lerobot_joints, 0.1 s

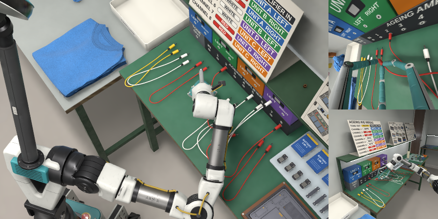R joints 9 76 41 105 -86 76 -12, 625 -442 71, 68 26 -68, -64 -24 -73, 12, tips 0 -24 199, 6 1 197, -7 0 197. Torso joints 120. Base. Camera -341 -785 1829, 41 22 -89, 33 -94 -9
{"j1.pos": 9.0, "j2.pos": 76.5, "j3.pos": 40.8, "j4.pos": 104.8, "j5.pos": -86.2, "j6.pos": 75.6, "j7.pos": -12.4, "grip.pos": 7, "thumb_x.pos": 0.0, "thumb_y.pos": -24.4, "thumb_z.pos": 199.3, "index_x.pos": 6.4, "index_y.pos": 0.7, "index_z.pos": 197.1, "middle_x.pos": -6.8, "middle_y.pos": -0.4, "middle_z.pos": 197.1, "t1.pos": 119.6, "forward.pos": 0.0, "left.pos": 0.0, "turn_left.pos": 0.0}

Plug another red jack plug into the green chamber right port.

{"j1.pos": 8.6, "j2.pos": 79.0, "j3.pos": 42.0, "j4.pos": 109.5, "j5.pos": -94.3, "j6.pos": 75.5, "j7.pos": 3.4, "grip.pos": 9, "thumb_x.pos": 0.0, "thumb_y.pos": -24.4, "thumb_z.pos": 199.3, "index_x.pos": -8.8, "index_y.pos": -0.9, "index_z.pos": 191.5, "middle_x.pos": 8.2, "middle_y.pos": -1.5, "middle_z.pos": 191.7, "t1.pos": 119.7, "forward.pos": 0.0, "left.pos": 0.0, "turn_left.pos": 0.0}
